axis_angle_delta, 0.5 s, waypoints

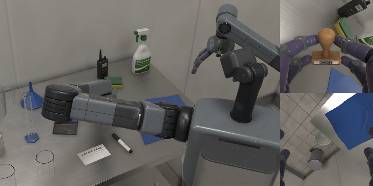R 527 95 343, 0 0 -100, 0 100 0, 151, tips 22 -87 176, 22 87 176, -22 87 176, -22 -87 176. L 516 582 85, 80 26 -55, 60 -38 70, 23, tips 22 20 176, 22 -22 176, -22 -38 176, -22 38 176. Camera -986 135 1332, 78 14 -61, 23 -97 7

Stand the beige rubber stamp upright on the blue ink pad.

right position: 0.0 0.0 -11.5
left position: -0.5 0.9 0.2; rotation: 1.00 0.02 0.02 3.2; gripper: 0.8; thumb: 0.0 -0.8 -0.3; index: 0.0 1.2 -0.4; middle: 0.0 1.3 -0.3; ring: 0.0 -1.2 -0.3
